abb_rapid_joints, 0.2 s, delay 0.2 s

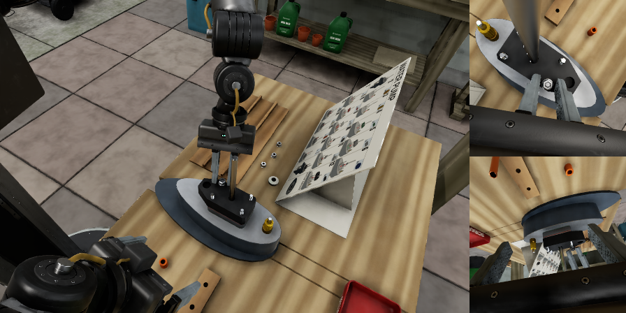R joints 62 22 -59 117 -82 -23 97, 466 -7 991, 17 56 -81, -96 29 0, 110. L joints 100 47 -122 116 -40 2 -104, 480 215 947, 9 -43 -90, -98 -19 0, 22. Torso joints 788. Base. Camera 602 -128 1468, -18 61 -77, 94 34 5
T_ROB_R: MoveAbsJ [61.8,21.6,-58.8,117.4,-82.3,-23.0,97.0], vmax, fine, tool0;
T_ROB_R: g_MoveTo 109.6;
T_ROB_L: MoveAbsJ [99.7,47.0,-121.7,115.8,-39.6,1.6,-103.5], vmax, fine, tool0;
T_ROB_L: g_MoveTo 22.1;
Set_torso [788.4];
Set_base [0.0,0.0,0.0];

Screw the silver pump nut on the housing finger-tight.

T_ROB_R: MoveAbsJ [61.9,21.6,-58.7,117.4,-82.4,-22.9,97.0], vmax, fine, tool0;
T_ROB_L: MoveAbsJ [98.8,47.7,-120.2,122.0,-40.6,-11.6,-82.5], vmax, fine, tool0;
